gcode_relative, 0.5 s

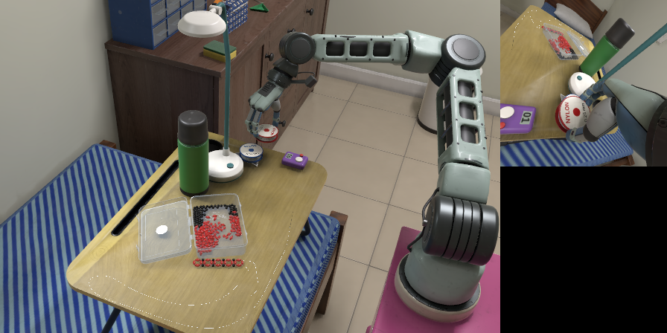R 767 -214 342, -6 4 -100, 50 86 1, 53, tips 12 6 105, 20 73 105, 5 70 105, -8 36 47, -18 36 43. Camera 393 856 1109, 28 -73 -62, -92 -39 5

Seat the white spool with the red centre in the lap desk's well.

G91 G1 X72.4 Y-12.0 Z-4.5 A0.1 B-0.1 C-2.7 S38.1
